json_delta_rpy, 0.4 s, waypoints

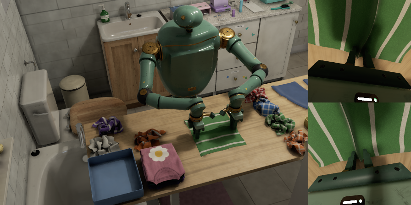R 555 -122 14, 0 0 -100, 100 1 0, 21. L 554 96 14, 0 0 -100, -100 0 0, 21. Base. Camera 1736 -585 1243, -77 16 -62, 26 96 -7

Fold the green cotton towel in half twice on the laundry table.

{"right": {"position": {"x": 0.3, "y": 0.1, "z": -2.6}, "grip": 0.14}, "left": {"position": {"x": -0.2, "y": 0.5, "z": -0.7}, "rotation": {"roll": -0.1, "pitch": 0.0, "yaw": 0.0}, "grip": 0.13}}
